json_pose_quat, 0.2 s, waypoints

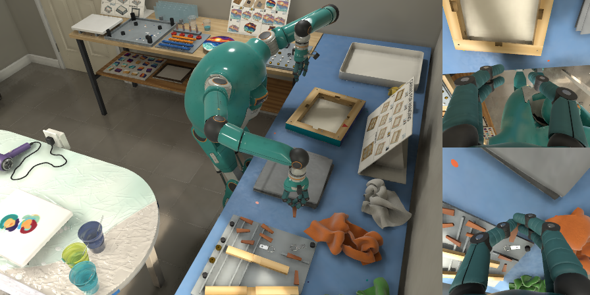R 540 -457 890, 1 0 -100, 77 64 1, 0, tips 0 -7 145, 12 3 144, -12 10 147. L 293 137 1052, 0 1 -100, -1 -100 -1, 40, tips 0 29 146, 12 -28 147, -12 -28 147. Base. Camera 857 -1352 2027, -43 61 -67, 85 53 -7
{"right": {"position": [0.540, -0.457, 0.890], "rotation": [0.003, 0.425, 0.905, 0.002], "gripper": 0.000, "thumb": [0.000, -0.007, 0.145], "index": [0.012, 0.003, 0.144], "middle": [-0.012, 0.010, 0.147]}, "left": {"position": [0.293, 0.137, 1.052], "rotation": [0.003, -1.000, 0.004, -0.002], "gripper": 0.040, "thumb": [0.000, 0.029, 0.146], "index": [0.012, -0.028, 0.147], "middle": [-0.012, -0.028, 0.147]}, "base": [0.000, 0.000, 0.000]}

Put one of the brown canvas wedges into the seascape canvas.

{"right": {"position": [0.537, -0.403, 0.898], "rotation": [0.002, 0.294, 0.956, 0.006], "thumb": [0.000, 0.000, 0.141], "index": [0.012, 0.002, 0.144], "middle": [-0.012, 0.001, 0.143]}}
